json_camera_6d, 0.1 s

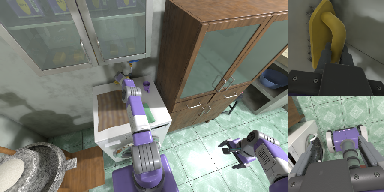R 438 310 620, 0 61 79, 29 76 -59, 94. L -208 -173 1137, -9 -12 99, -9 -99 -13, 23. Camera 862, 0 -61 -79
{"right": {"position": [0.438, 0.310, 0.620], "rotation": [0.958, -0.227, 0.176, 0.287, 0.756, -0.588], "gripper": 0.094}, "left": {"position": [-0.208, -0.173, 1.137], "rotation": [-0.992, 0.101, -0.075, -0.091, -0.987, -0.129], "gripper": 0.023}}

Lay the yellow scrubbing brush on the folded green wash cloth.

{"right": {"position": [0.438, 0.310, 0.620], "rotation": [0.958, -0.227, 0.176, 0.287, 0.756, -0.588], "gripper": 0.094}, "left": {"position": [-0.208, -0.174, 1.137], "rotation": [-0.992, 0.102, -0.075, -0.092, -0.987, -0.129], "gripper": 0.000}}
